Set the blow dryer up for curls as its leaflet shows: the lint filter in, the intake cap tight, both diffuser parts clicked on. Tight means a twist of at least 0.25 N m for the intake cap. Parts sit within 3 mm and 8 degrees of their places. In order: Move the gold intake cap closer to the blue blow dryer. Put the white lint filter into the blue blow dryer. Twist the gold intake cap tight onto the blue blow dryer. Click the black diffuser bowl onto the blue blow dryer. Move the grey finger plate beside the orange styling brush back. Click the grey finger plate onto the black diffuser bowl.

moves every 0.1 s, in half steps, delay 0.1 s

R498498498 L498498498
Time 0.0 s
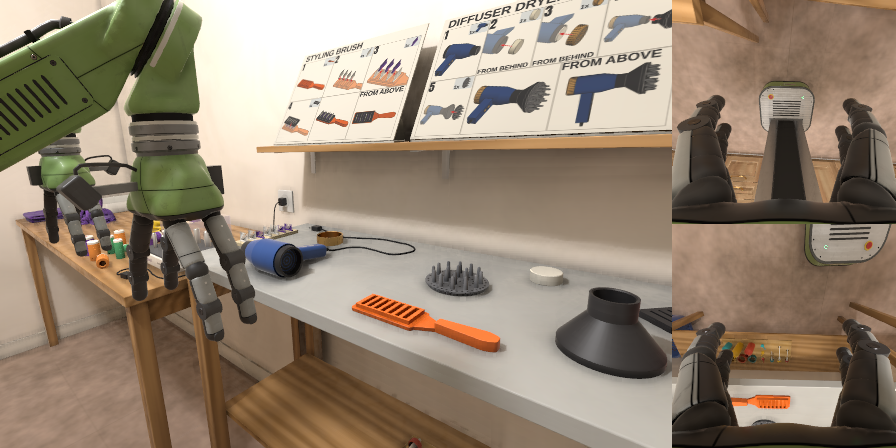C513 R460538340501600500421501562126t518426647i518574647m482574647r482426647e392503318 L384538409501600499579499438126t518574647i518426647m482426647r482574647e317503382

B502498500
B506494500
L500500500 B513487500
B520480500
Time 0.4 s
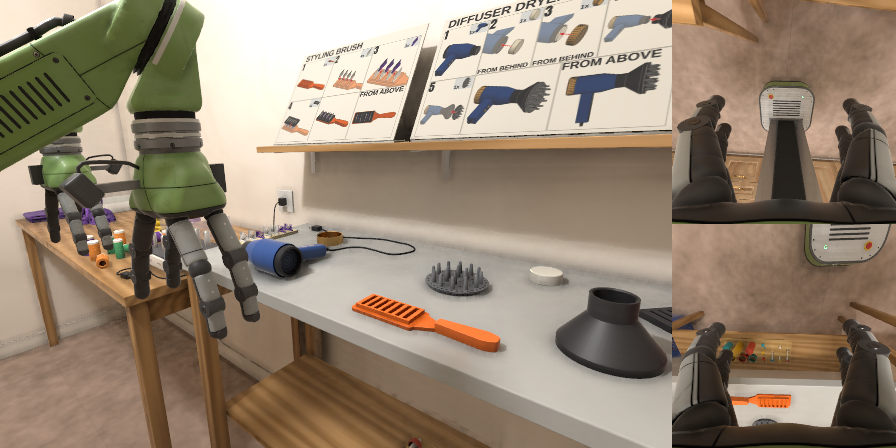C513 R462538340501600500421501562126t518426647i518574647m482574647r482426647e394503318 L385538409501600499579498438126t518574647i518426647m482426647r482574647e319503382

B526474500
B532469501
B537463501
B541459501
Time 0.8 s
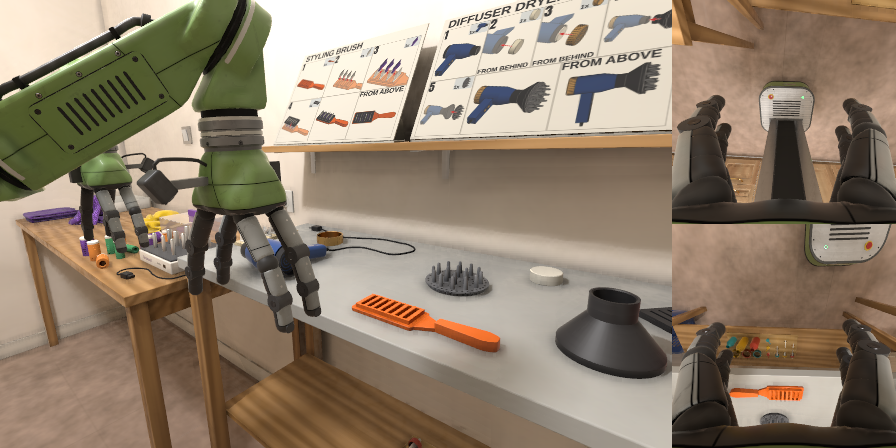C513 R478538342501600500421501561126t518426647i518574647m482574647r482426647e408503320 L402538411501600499579499438126t518574647i518426647m482426647r482574647e333503384

B545456500
R500500500 B548453500
L500500500 B550451500
B551450501
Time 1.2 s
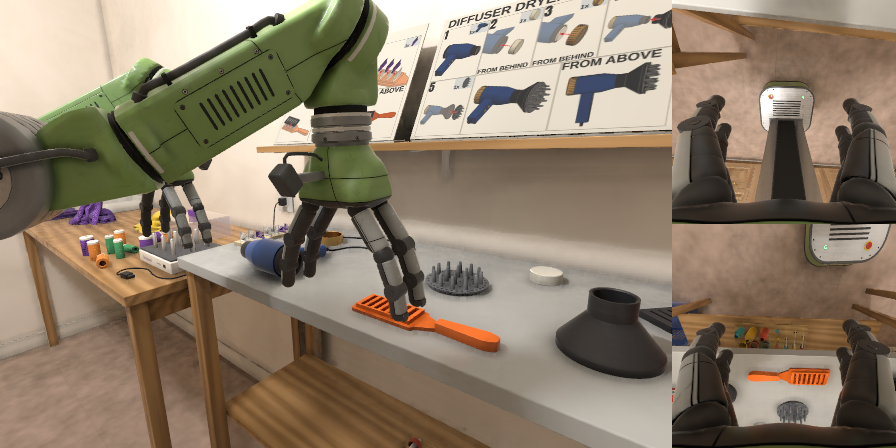C513 R502538345501600500421501561126t518426647i518574647m482574647r482426647e434503323 L425538414501600499579499439126t518574647i518426647m482426647r482574647e359503387

B551449501
B550450501
B548452500
B546455500
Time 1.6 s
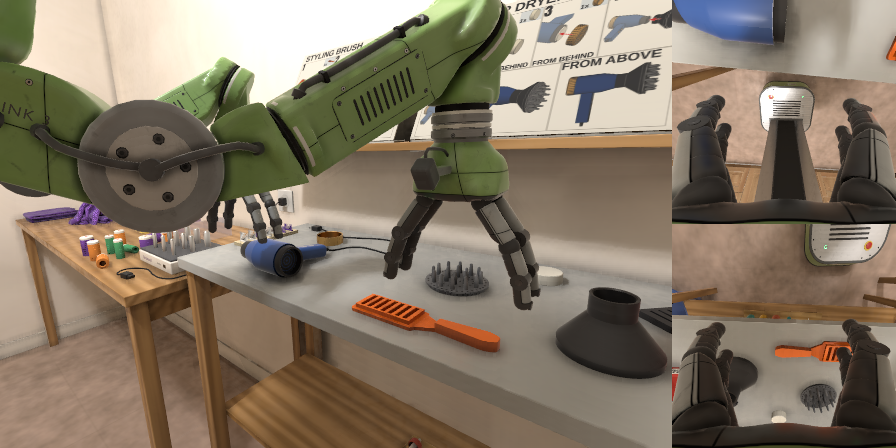C513 R536538350501600500421501561126t518426647i518574647m482574647r482426647e465503327 L459538419501600499579499439126t518574647i518426647m482426647r482574647e389503390

B543458501
B538462501
B533466500
B528472500
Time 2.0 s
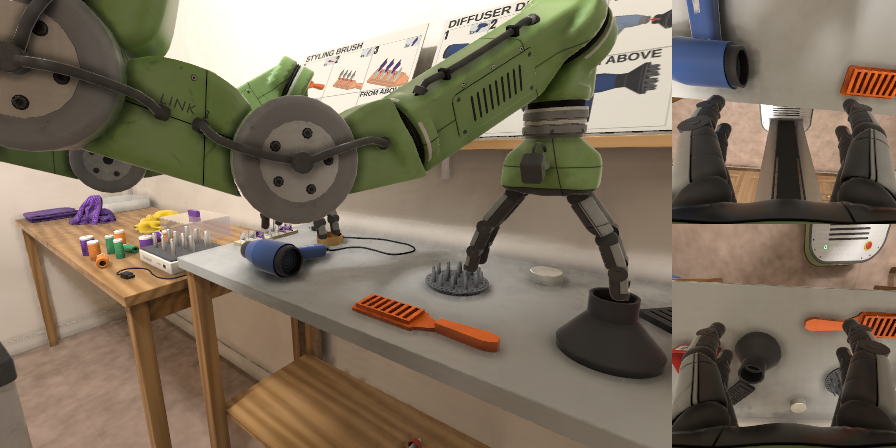C513 R558538353501600500421501561126t518426647i518574647m482574647r482426647e490503330 L481539421501600499579499439126t518574647i518426647m482426647r482574647e414503393

B522478500
B516485500
B509491500
hold
